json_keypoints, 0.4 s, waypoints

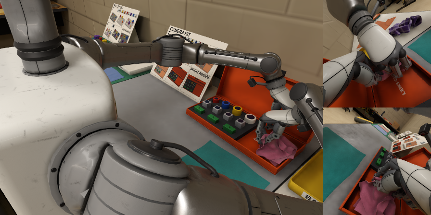R 643 -97 60, 0 0 -100, -7 100 0, 0, tips 19 55 131, 28 64 136, 3 52 131, -11 46 60. L 719 -87 79, 0 0 -100, -6 100 0, 0, tips 18 -48 133, 29 -59 137, 5 -38 127, -11 -47 60. Base. Camera 32 -382 585, 45 70 -56, 84 -54 0
{"right": {"points": [643.5, -97.6, 180.3, 643.9, -107.4, 60.3, 642.5, -87.4, 60.4], "thumb": [19.5, 54.5, 130.7], "index": [27.6, 63.7, 136.4], "middle": [2.5, 52.3, 131.5], "ring": [-10.7, 46.4, 60.1]}, "left": {"points": [718.6, -86.9, 199.2, 718.4, -76.8, 79.2, 719.7, -96.8, 79.2], "thumb": [18.3, -48.3, 133.0], "index": [28.7, -58.7, 137.0], "middle": [4.9, -38.5, 127.2], "ring": [-10.7, -46.9, 60.2]}, "base": [0.0, 0.0, 0.000]}

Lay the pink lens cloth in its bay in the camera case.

{"right": {"points": [643.2, -77.9, 165.6, 643.4, -88.4, 45.6, 642.0, -68.4, 45.5], "thumb": [22.1, 79.8, 114.3], "index": [21.8, 41.2, 126.2], "middle": [5.3, 43.9, 125.6], "ring": [-10.6, 45.6, 60.7]}, "left": {"points": [718.0, -65.7, 175.8, 717.9, -55.5, 55.8, 719.2, -75.9, 55.8], "thumb": [22.4, -81.6, 113.6], "index": [18.7, -32.4, 125.1], "middle": [4.8, -35.9, 125.1]}, "base": [0.2, -0.6, 0.000]}
